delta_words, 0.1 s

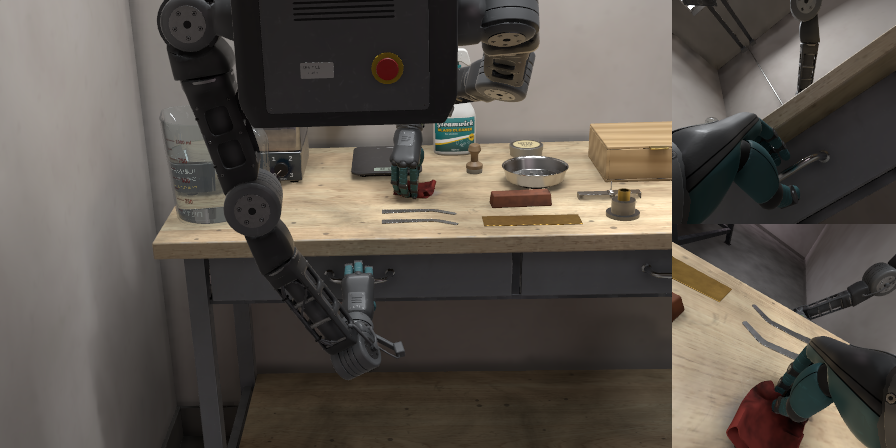R 140 706 2010, 2 100 7, -29 8 -96, 1, tips 15 35 125, 21 52 126, 3 49 126, -13 47 122. L 25 826 1772, 5 32 95, 0 95 -32, 36, tips 15 -21 124, 21 -72 125, 4 -73 125, -13 -73 121. Base. Camera 1622, -2 36 93, 100 4 0

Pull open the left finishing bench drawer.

R right 1 up 1 near 1 tipaway 0 close 1t501515495i499492497m501496497r500500500 L away 2 cw 2 close 1t500500500m500499500r500500500 B500500500
